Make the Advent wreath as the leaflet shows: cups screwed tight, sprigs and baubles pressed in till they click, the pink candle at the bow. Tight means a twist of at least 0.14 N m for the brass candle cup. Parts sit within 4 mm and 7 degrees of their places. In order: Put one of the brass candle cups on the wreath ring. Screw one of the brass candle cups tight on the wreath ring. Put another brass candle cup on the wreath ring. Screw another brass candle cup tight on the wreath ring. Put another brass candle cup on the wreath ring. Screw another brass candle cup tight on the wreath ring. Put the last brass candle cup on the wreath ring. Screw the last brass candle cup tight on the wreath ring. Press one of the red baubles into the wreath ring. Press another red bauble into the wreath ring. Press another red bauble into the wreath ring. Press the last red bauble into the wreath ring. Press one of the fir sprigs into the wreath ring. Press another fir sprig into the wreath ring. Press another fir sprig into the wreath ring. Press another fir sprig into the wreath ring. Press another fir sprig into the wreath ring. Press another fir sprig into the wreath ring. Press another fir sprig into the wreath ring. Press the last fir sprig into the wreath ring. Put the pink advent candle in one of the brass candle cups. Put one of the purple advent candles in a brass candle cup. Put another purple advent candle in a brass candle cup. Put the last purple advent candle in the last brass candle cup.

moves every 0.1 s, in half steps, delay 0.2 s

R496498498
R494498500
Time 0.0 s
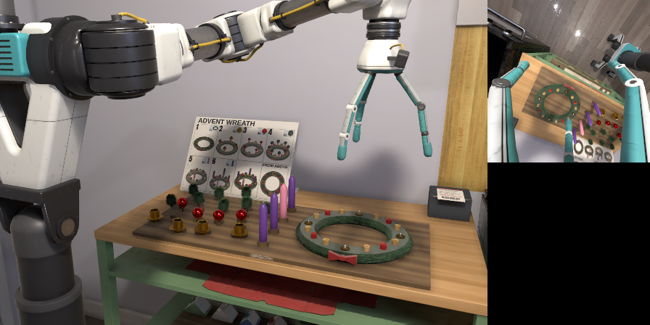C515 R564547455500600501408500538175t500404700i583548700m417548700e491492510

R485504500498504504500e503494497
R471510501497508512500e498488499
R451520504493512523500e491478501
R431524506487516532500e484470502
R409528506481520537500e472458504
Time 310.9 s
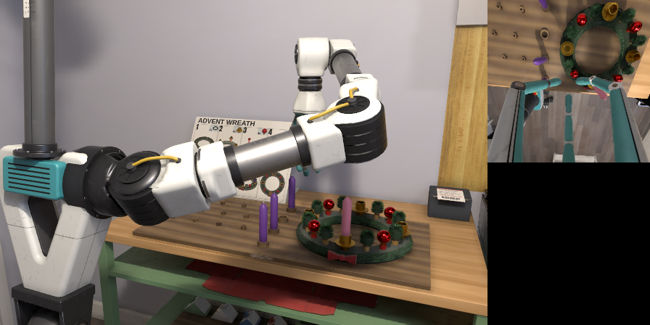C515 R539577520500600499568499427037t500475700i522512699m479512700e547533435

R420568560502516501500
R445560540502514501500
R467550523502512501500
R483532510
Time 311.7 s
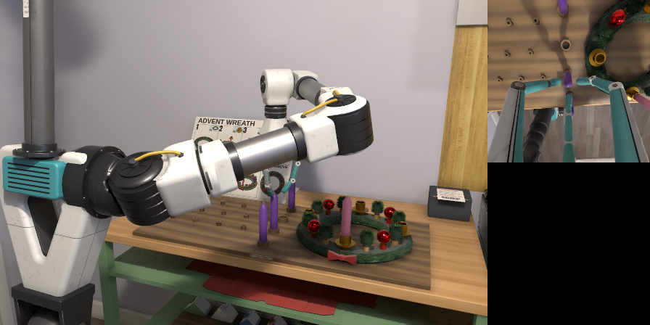C515 R521594535500600500556500417037t500475700i522512699m479512700e546534450

hold
R497528501
R496554500
R496562500
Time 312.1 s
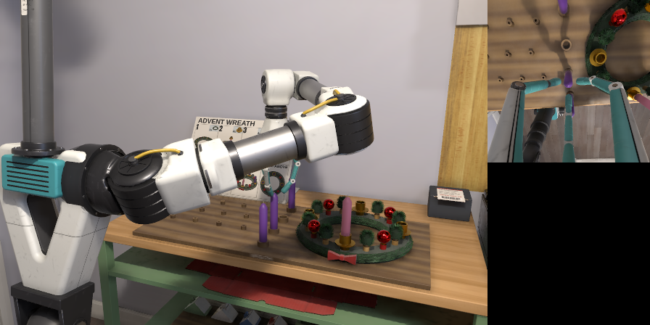C515 R521595535499600500556500417037t500475700i522512699m479512700e546534450

R497548501
R497526501
hold
hold
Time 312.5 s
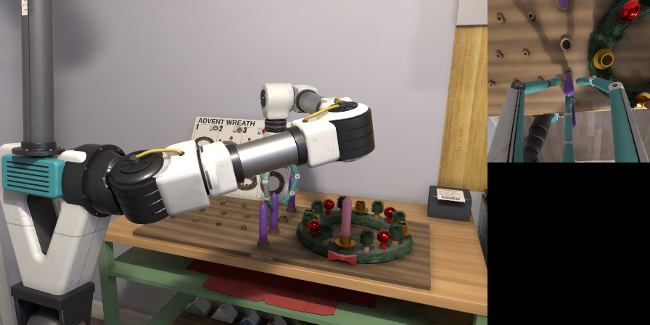C515 R521604535499600499556500417037t500475700i522512699m479512700e547537450

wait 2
Rt500506500i495498500m505497500
Rt500511500i491495500
Rt500505500i496498500m505497500
Rt500504500i496498500m505497500
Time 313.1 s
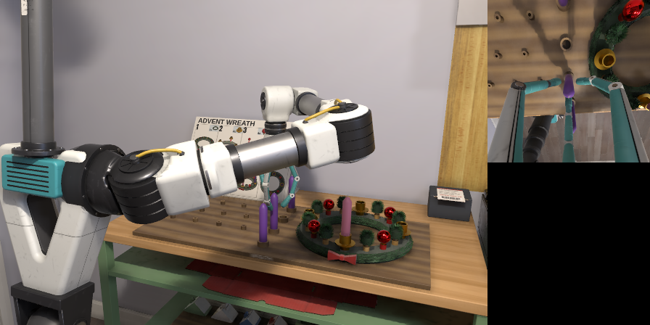C515 R521605535499600500556500417034t500477700i520511699m480511700e547538450

Rt500505498i494497498m507496498
Rt500502500i498499500m502499500
Rt500504499i495497498m506497498
Rt500510497i487492495m514492495
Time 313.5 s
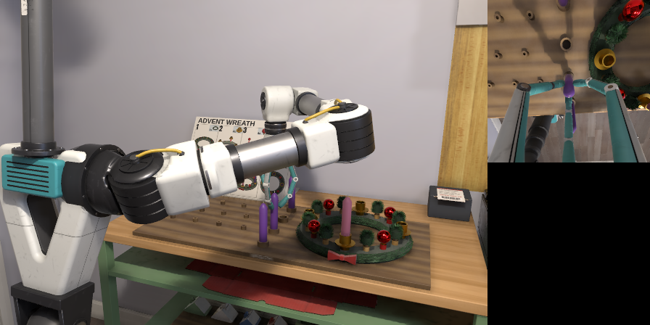C515 R521605535499600500556500417019t500484699i514508699m486508700e547538450

Rt500516494i480488491m521488491
hold
Rt500514495i481489492
Rt500514495i480488492
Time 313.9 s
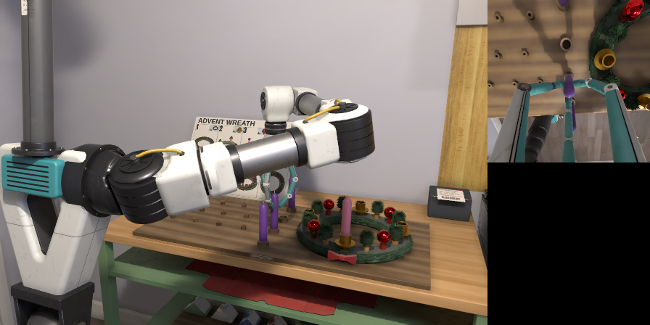C515 R521605535499600500556500417017t500486699i513508699m487507699e547538450

Rm521488491
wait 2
R498476499
R502450501
R510414497e493470497
R521390491
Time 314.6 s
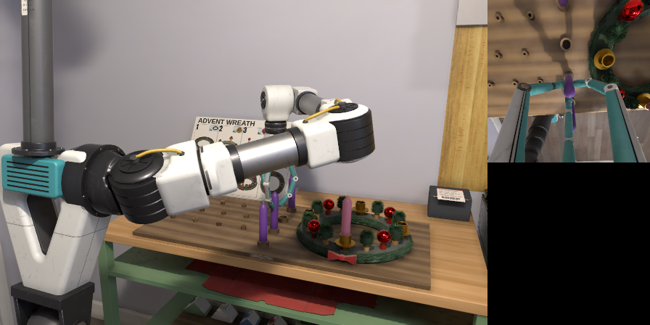C515 R521604535499600500556500417016t500486699i513508699m488507699e547538450

R550386484501502498500
R578396478
R609422471
R628446468
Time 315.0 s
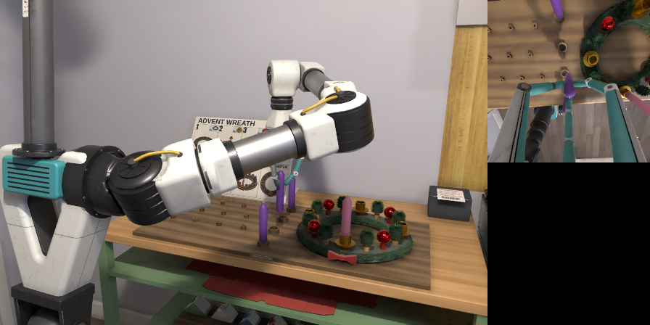C515 R527587534499600500556500417016t500486699i513508699m488507699e546532449

R637472465e506506468
R641488462e505508472
R643500461e505510478
R642506463e505512487
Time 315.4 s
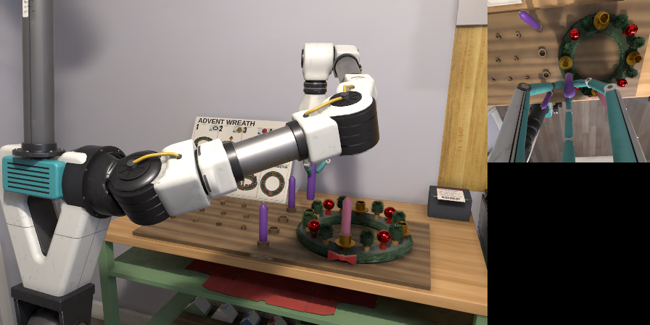C515 R549578528499600500555501417016t500486699i513508699m488507699e546532443

R639510466499502497500
R633516463
R630524466
R629528470
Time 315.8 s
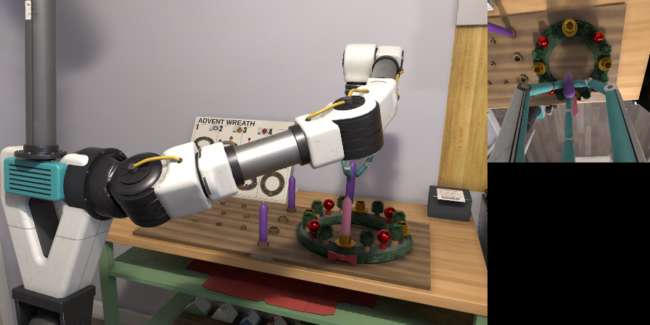C515 R574579521499600500555501416016t500486699i513508699m488507699e547533440

R619526473
R605522476
R572522482
R543522489
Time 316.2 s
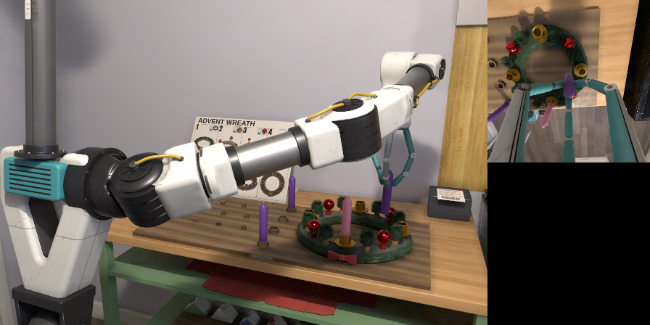C515 R596585516499600499555500416016t500486699i513508699m488507699e547535443

R516516493i479488491m521489491
R504506495
R497500497
hold
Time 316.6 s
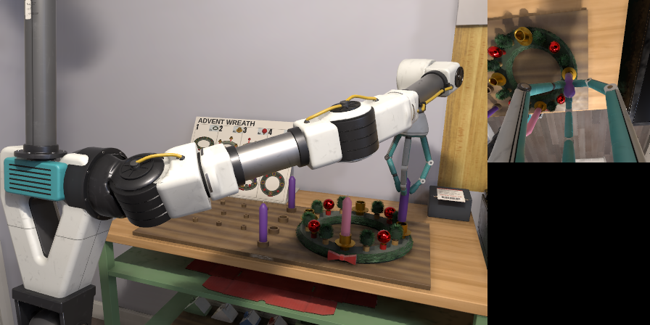C515 R604588514499600499555500416016t500486699i513508699m488507699e547536447

hold
hold
hold
R494496498
hold
hold
R494496498
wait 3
R495496496
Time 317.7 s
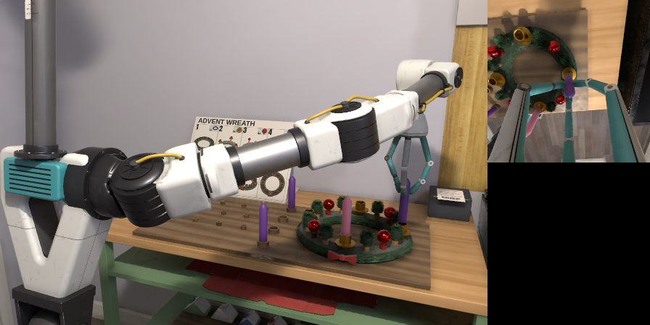C515 R604589514500600499555500416016t500486699i513508699m488507699e547536446

R494498493
R494500493
R493504495
R494506498
R494510498
R496510498
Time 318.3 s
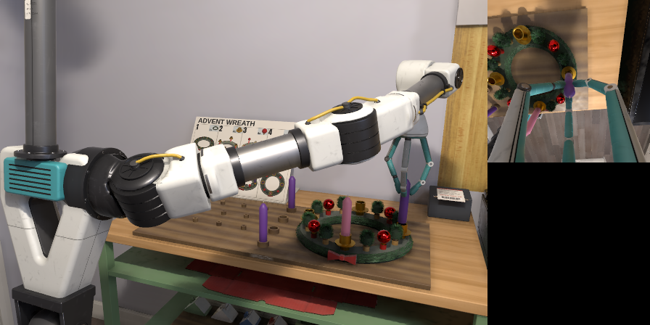C515 R604589513500600499555500416016t500486699i513508699m488507699e547537445

R496510498
R496510498
R494510498i480487491m522490490
R495510496
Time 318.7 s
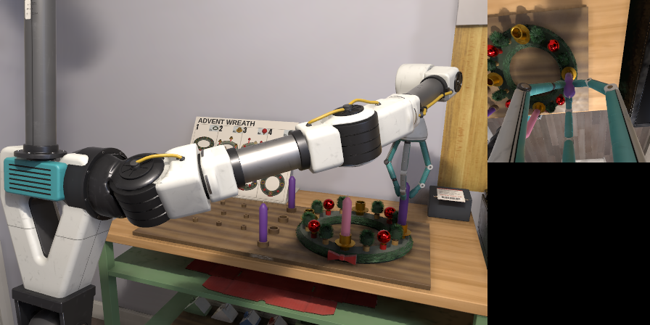C515 R604591513500600499555500416016t500486699i513508699m488507699e548538445

R497508497
R497508497
R497510497i479489491m520489491
R496510498
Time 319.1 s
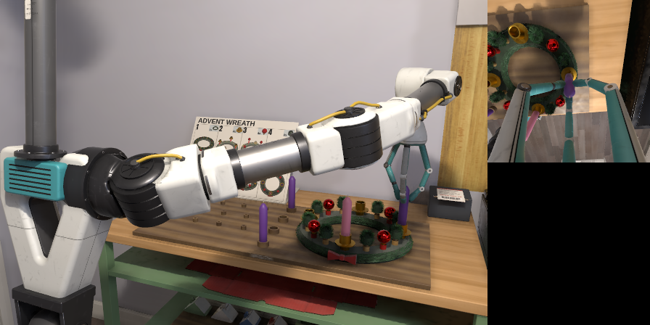C515 R604594513500600499555500416016t500486699i514507699m489508699e548539444

R496510498
hold
R496496498
hold
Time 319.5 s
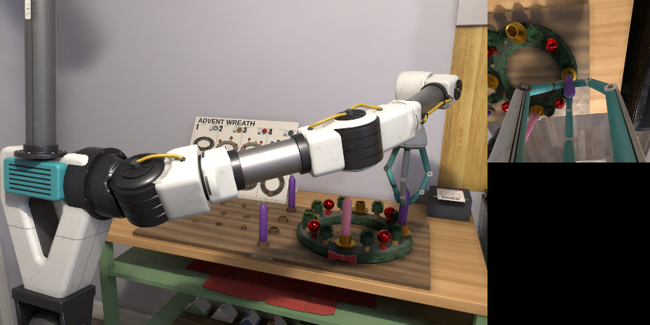C515 R604595513500600500555500416016t500486698i514508699m488508699e548540443

hold
hold
hold
hold
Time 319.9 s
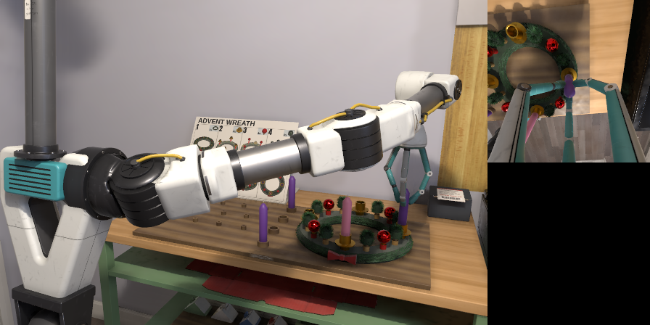C515 R604595513500600499555500416016t500486698i514508699m488508699e548540444

Rt500509497i485492494m514492494
Rt500503500i495498499m504498499
Rt500499500i501500500m499500500
Rt500499500i501501500m499501500
Rt500498500i501501500m499501500
Rt500498500i502501500m498501500
Rt500494500i505503500m494503500
Rt500493500i505503500m493503500
hold
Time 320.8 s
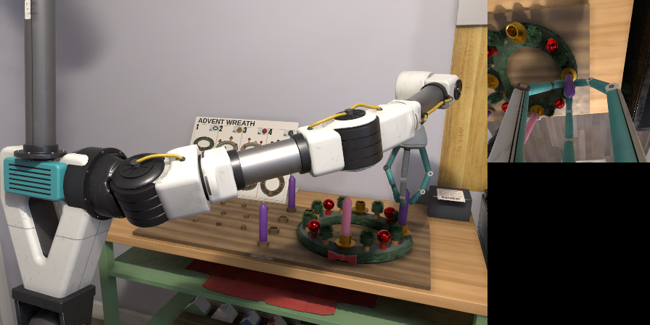C515 R604595513500600499555500416022t500483699i516509699m486509699e548540444

Rt500497500
hold
hold
R496490498
R494470498
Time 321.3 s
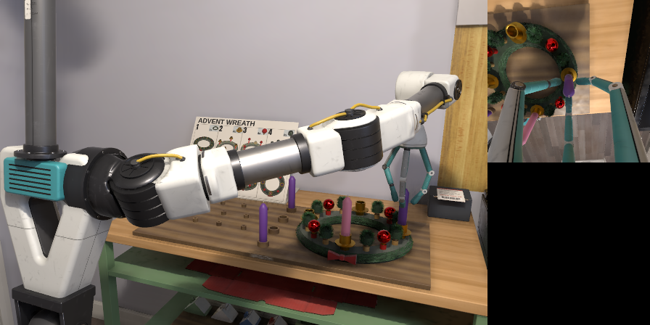C515 R604595513500600499555500416036t500475699i521512699m479512699e548540444

R494442500
R490406503500502500500
R485380509500504500500
R469368524500506500500
